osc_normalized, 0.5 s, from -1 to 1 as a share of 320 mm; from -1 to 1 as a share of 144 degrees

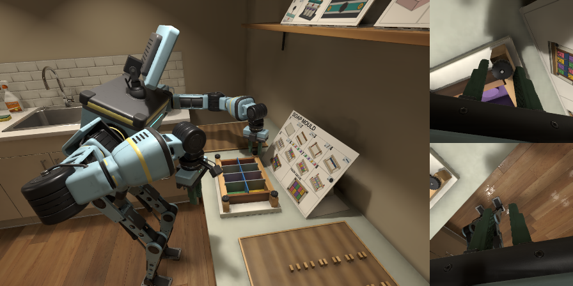R 420 -360 200, 0 0 -100, -24 -97 0, 22. L 607 98 92, 0 1 -100, 92 -39 0, 36. Base. Camera 575 -847 674, -15 86 -49, 99 15 -4

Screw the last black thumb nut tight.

[0.000, 0.000, 0.000, 0.000, 0.000, 0.000, 0.60, 0.000, 0.000, 0.002, 0.000, 0.000, 0.313, 0.35, 0.000, 0.000, 0.000]
